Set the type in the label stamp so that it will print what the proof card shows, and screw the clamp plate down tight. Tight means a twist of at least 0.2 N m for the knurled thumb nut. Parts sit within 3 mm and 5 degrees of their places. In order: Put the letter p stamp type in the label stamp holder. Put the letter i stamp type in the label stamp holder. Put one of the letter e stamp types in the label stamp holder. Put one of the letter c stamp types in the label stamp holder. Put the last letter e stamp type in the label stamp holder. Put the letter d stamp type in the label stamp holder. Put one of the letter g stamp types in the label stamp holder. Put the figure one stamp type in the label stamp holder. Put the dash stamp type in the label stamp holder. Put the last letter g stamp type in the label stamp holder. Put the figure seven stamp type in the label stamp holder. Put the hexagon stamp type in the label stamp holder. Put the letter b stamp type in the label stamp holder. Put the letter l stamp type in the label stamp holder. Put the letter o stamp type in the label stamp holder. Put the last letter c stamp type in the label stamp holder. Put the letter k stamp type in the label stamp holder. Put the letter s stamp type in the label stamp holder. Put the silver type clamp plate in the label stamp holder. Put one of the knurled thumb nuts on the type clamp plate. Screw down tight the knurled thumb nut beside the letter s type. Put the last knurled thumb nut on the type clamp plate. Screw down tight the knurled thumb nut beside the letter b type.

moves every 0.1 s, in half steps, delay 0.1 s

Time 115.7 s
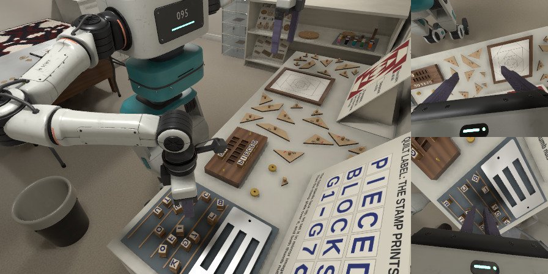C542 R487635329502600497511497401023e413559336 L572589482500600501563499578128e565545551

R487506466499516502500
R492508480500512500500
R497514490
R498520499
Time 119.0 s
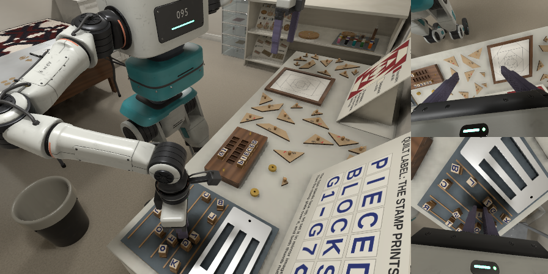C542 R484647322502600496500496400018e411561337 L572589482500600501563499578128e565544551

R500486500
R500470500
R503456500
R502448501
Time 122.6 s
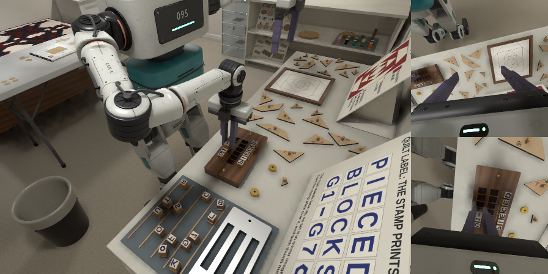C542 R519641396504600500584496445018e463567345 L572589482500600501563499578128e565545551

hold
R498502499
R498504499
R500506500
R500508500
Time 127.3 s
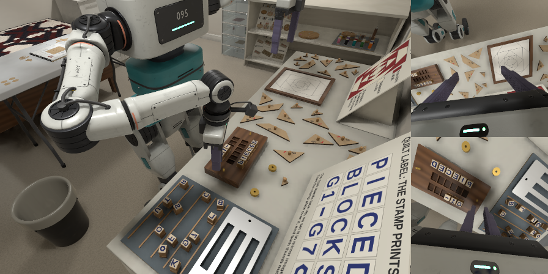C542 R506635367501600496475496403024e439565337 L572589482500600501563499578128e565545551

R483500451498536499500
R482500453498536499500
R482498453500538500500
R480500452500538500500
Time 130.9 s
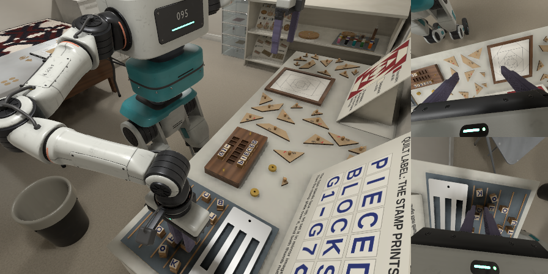C542 R484643315496600501418496557024e414563336 L572589482500600501563499578128e565545551

R500518500
R500512500
R501506498
hold
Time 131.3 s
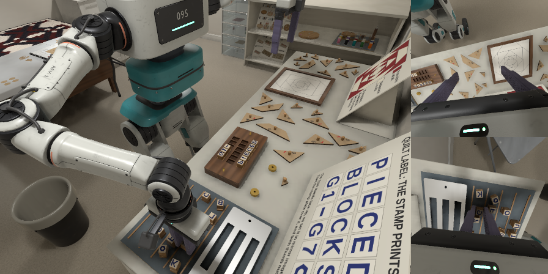C542 R484647315496600501418496557024e415565336 L572589482500600501563499578128e565545551

R500500500
hold
R500500500500500500488
hold
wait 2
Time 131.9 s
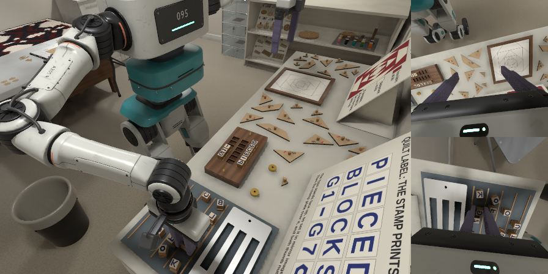C542 R484647314496600501418496557023e415565336 L572589482500600501563499578128e565545551

hold
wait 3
R500484500
R499468502
R498454499
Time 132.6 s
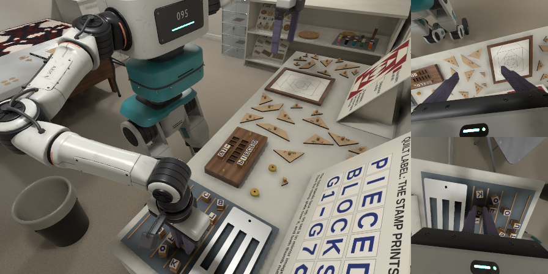C542 R484646315496600501418496557018e415564336 L572589481500600501563499578128e565545551

R500448497
R502452501500492500500
R503464507500482500500
R503480510502474501500
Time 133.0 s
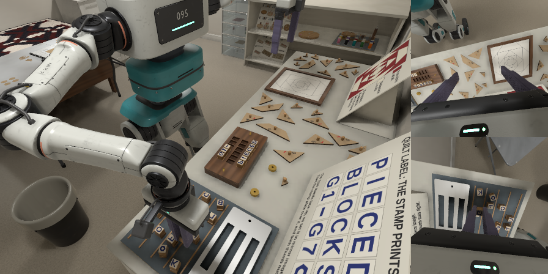C542 R484635315496600501417496555018e413561336 L572589482500600501563499578128e565545551

R504496512502466501500
R507502515500464500500
R507502517500464500500
R508500523500464500500
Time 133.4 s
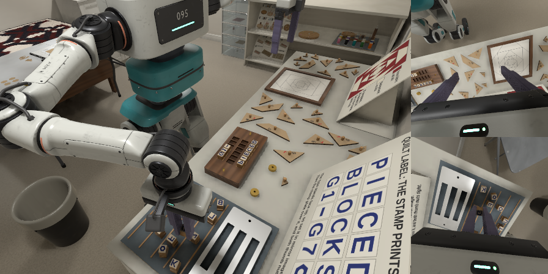C542 R485633317496600500405496531018e414561336 L572589482500600501563499578128e565545551

R508502527500462500500
R508502530500462500500
R511500532500464500500
R515500535500464500500e511494498
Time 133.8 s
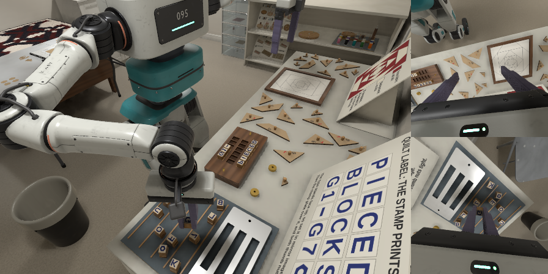C542 R487633322496600498400496505018e414561336 L572589482500600501563499578128e565545551

R516500536500464500500
R515500538500464500500
R516500540500464500500
R516500543502464501500
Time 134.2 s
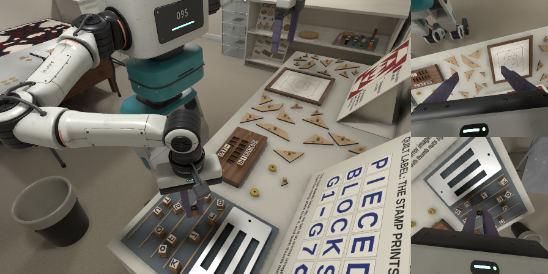C542 R490633330496600497403496477018e417561336 L572589482500600501563499578128e565545551

R516500543502464501500
R518500544501464498500
R520500545501462498500
R518500547500462500500
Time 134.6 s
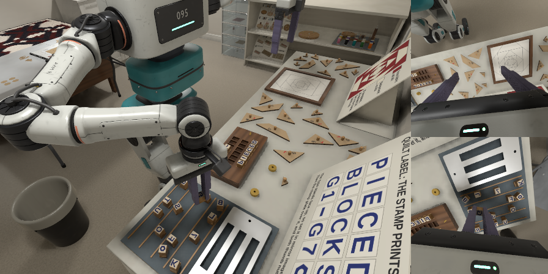C542 R495633340498600496415496447018e422562335 L572589482500600502563499578128e565545551

R519498550500464500500
R519498550500464500500
R520498548500464500500
R520500548502464501500
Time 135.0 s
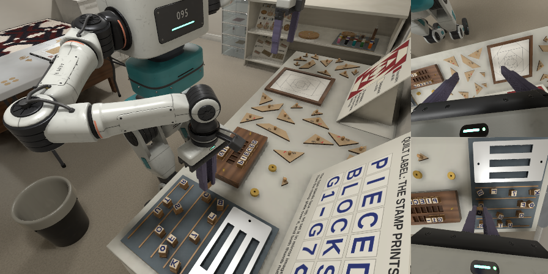C542 R499633350499600496431496428018e426563335 L572589482500600501563499578128e565545551

R519502550502464501500
R519502550501464498500
R519502550501462498500
R519502550500462500500e538498505
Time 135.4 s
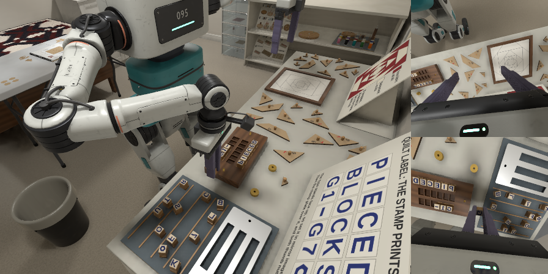C542 R504633360500600496454496411018e434564336 L572589482500600501563499578128e565545551

R519500550500464500500
R520498548500464500500
R518498547500464500500
R517498546501464498500
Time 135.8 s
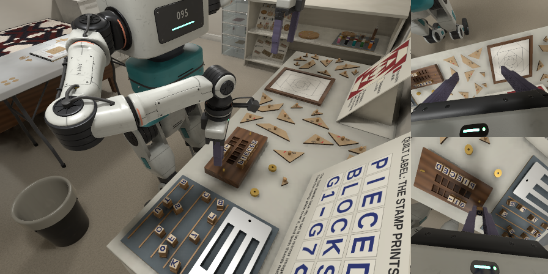C542 R509633373501600495485496401018e445564338 L572589482500600502563499578128e565545551

R518500544501464498500
R517500541500464500500
R516500540500464500500
R516500540500462500500
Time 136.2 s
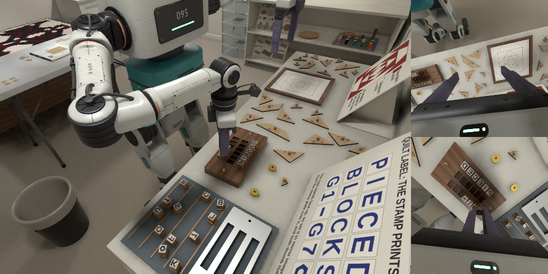C542 R513633381502600496510496401018e451565340 L572589482500600502563499578128e565545551

R514500539500462500500
R514500536502464501500
R513500531502464501500
R511500527501464498500
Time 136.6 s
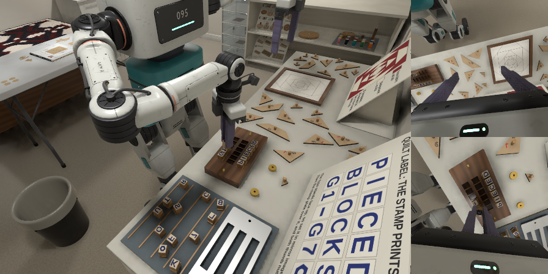C542 R517633390503600497538496408018e459565343 L572589482500600502563499578128e565545551

R509500526501464498500
R508500523500464500500
R508500520500464500500
R506500516500464500500
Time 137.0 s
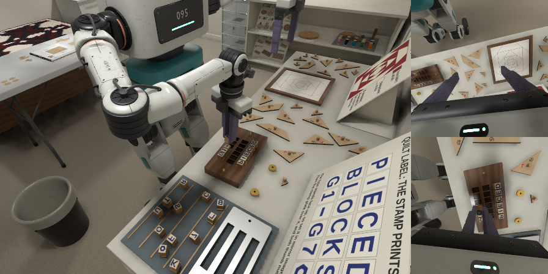C542 R519633396504600498563496422018e463565345 L572589482500600501563499578128e565545551

R504500512500466500500
R503500507500478500500
hold
hold
